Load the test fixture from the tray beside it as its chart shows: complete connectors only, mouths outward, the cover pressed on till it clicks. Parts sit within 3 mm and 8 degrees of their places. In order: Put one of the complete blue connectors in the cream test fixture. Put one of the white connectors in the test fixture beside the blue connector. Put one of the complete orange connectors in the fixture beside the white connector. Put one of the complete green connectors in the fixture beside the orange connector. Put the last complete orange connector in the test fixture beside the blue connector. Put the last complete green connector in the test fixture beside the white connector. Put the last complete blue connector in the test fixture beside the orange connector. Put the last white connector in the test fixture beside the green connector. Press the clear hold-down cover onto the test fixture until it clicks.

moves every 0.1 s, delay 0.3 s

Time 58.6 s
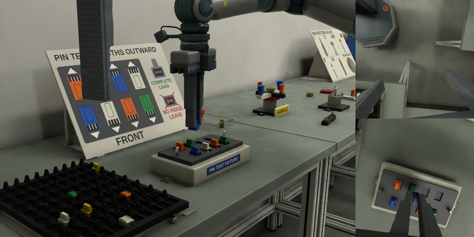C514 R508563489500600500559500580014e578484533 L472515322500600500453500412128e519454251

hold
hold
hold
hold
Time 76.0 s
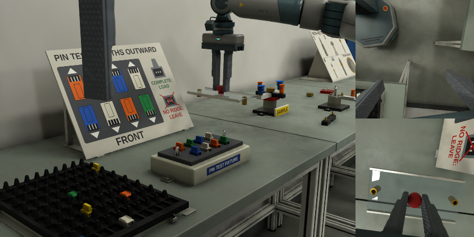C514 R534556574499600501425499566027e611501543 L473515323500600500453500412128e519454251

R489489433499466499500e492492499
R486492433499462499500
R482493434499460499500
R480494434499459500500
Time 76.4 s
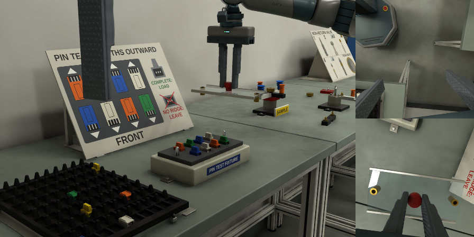C514 R535551551500600501413499549027e619500543 L472515323500600500453500412128e519454251

R478496434499459500500
R478497435499459500500e461492495
R477498435499459499500e459491494
R477498435499459500500e455490491
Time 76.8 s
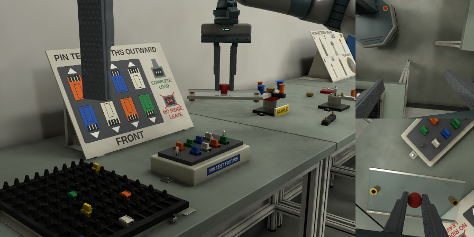C514 R528549528500600501400500502027e612497543 L472515322500600500453500412128e519454251

R477501436499460500500
R478505438499463500500
R481514445499471500500
R485522455500481500500
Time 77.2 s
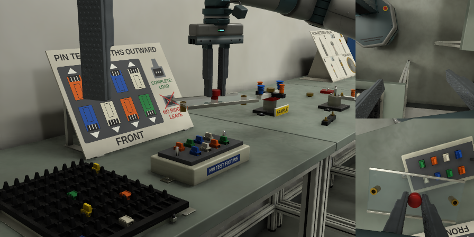C514 R520548505500600501412500452027e598494541 L472516322500600500453500412128e519454251

R491525472500491500500
R497523487
R500514497499499501500
R501506500
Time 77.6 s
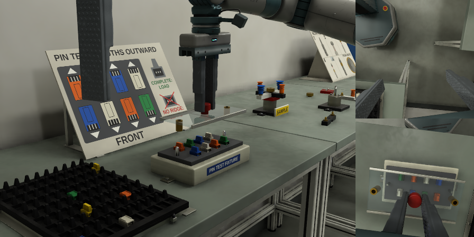C514 R513554487500600501433501426027e582495537 L472516322500600500453500412128e519454251

hold
hold
hold
hold
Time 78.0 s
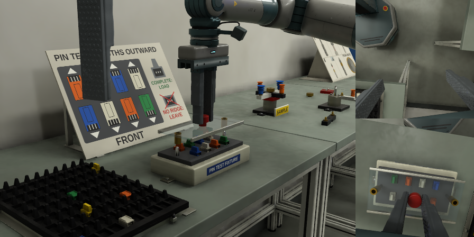C514 R512559485500600500434500425027e579498536 L472515322500600500453500412128e519454251

R502499501
hold
R502499501
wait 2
R501500500
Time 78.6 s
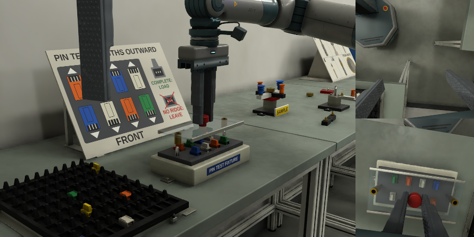C514 R512559485500600500434500425027e580498537 L472516322500600500453500412128e519454251

R501502500500501499500
R501504501
R501505501e499501500
R501506500
R502506500
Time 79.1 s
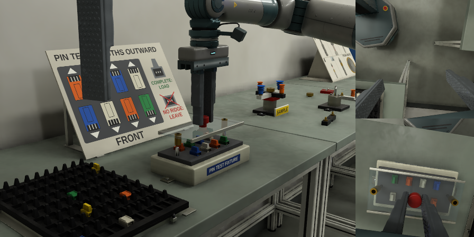C514 R512560485501600500433500425027e579499537 L472516322500600500453500412128e519454251

R502506500
R502506500500500500500
R502506500
R502506500
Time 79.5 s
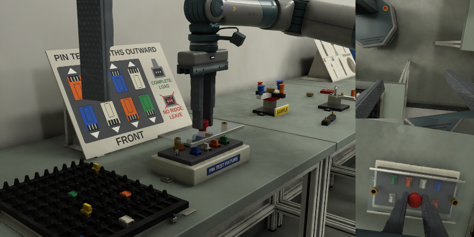C514 R512563485500600500433500426027e580499537 L472516322500600500453500412128e519454251

R502506500
R502505500
R502505500
R502505500
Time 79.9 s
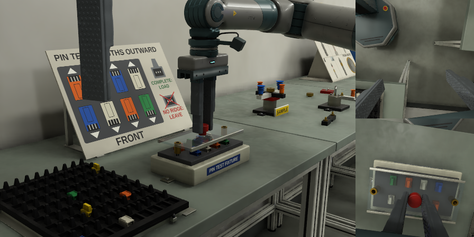C514 R512565485500600500433500426027e580500537 L472516322500600500453500412128e519454251

R502505500
hold
hold
R503501500
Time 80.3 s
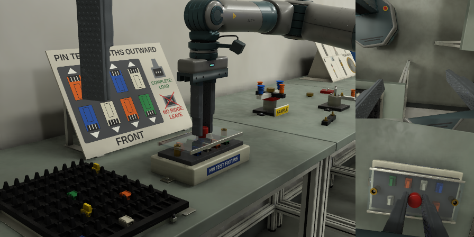C514 R512566485500600500433500426027e580501537 L472516322500600500453500412128e519454251

R503500500
hold
hold
R502499500500500500500
hold
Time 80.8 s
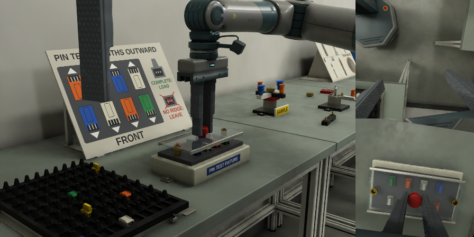C514 R512566485500600500433500426027e580501537 L472516322500600500453500412128e519454251

hold
hold
R501499500
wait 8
R501499500500500500519
hold
hold
hold
hold
hold
hold
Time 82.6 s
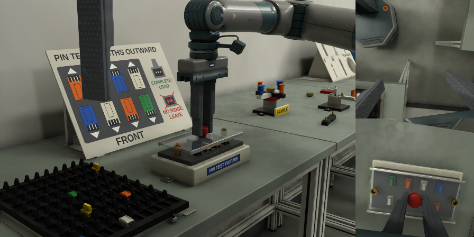C514 R512566485500600500433500426027e579501537 L472516322500600500453500412128e519454251

hold
R502497500
R502490500
R504478501
R507463502
R514452505
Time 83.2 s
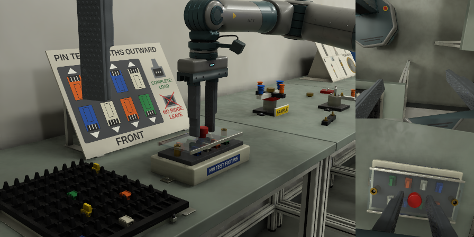C514 R512566485500600500433500426046e579501537 L472516322500600500453500412128e519454251

R524445509500500499500
R531447512e527476504
R531458512e527481504
R525471509e521487503
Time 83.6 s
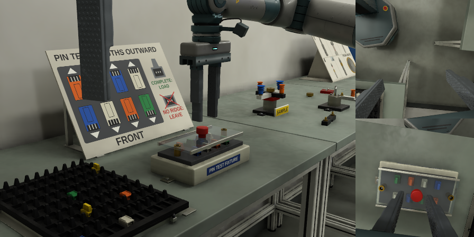C514 R514555486500600500433500426046e582496537 L472516322500600500453500412128e519454251

R514485505
hold
hold
hold
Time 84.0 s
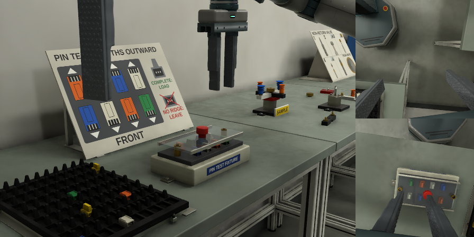C514 R525538490500600500433500426046e592488539 L472515322500600500453500412128e519454251

hold
hold
hold
hold
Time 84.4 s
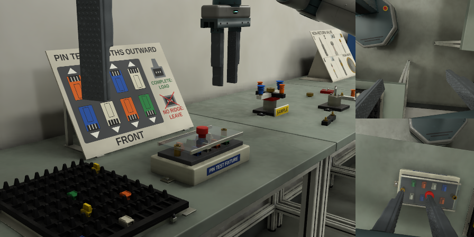C514 R525538490501600500433501426046e592488539 L472516322500600500453500412128e519454251

hold
hold
hold
hold
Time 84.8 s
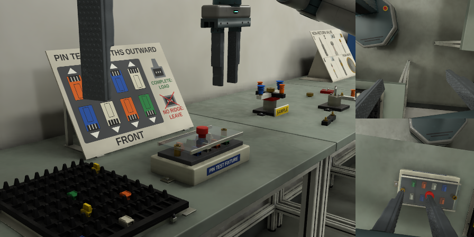C514 R525538490501600500433501426046e592488539 L472516322500600500453500412128e519454251

hold
hold
hold
hold
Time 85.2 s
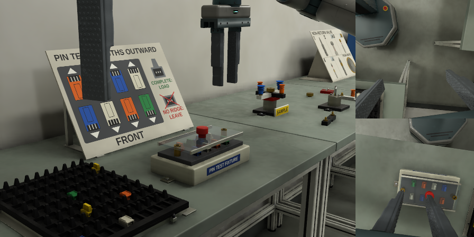C514 R525538490501600500433501426046e592488539 L472516322500600500453500412128e519454251

done
